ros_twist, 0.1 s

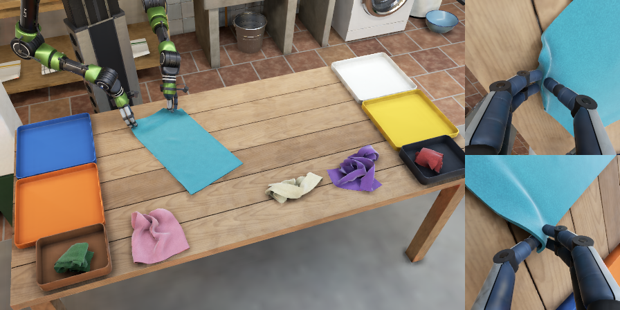R 283 -91 46, 59 0 -81, 70 -50 51, 0, tips 0 -7 147, 12 8 148, -12 7 148. L 304 105 40, 1 0 -100, 71 -71 1, 3, tips 0 10 146, 12 -9 147, -12 -11 147. Base. Camera 1670 -605 1393, -53 41 -74, 62 79 0

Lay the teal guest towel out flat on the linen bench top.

right_twist: {linear: {x: 0.008, y: 0.001, z: -0.003}, angular: {x: 0.00, y: 0.00, z: 0.00}}
right_gripper: {position: 0.000}
right_thumb: {thumb_x: 0.000, thumb_y: 0.000, thumb_z: 0.000}
right_index: {index_x: 0.000, index_y: 0.000, index_z: 0.000}
right_middle: {middle_x: 0.000, middle_y: 0.000, middle_z: 0.000}
left_twist: {linear: {x: 0.008, y: 0.004, z: -0.006}, angular: {x: 0.00, y: 0.00, z: 0.00}}
left_gripper: {position: 0.000}
left_thumb: {thumb_x: 0.000, thumb_y: 0.000, thumb_z: 0.000}
left_index: {index_x: 0.000, index_y: 0.000, index_z: 0.000}
left_middle: {middle_x: 0.000, middle_y: 0.000, middle_z: 0.000}
cmd_vel: {linear: {x: 0.000, y: 0.000}, angular: {z: 0.00}}
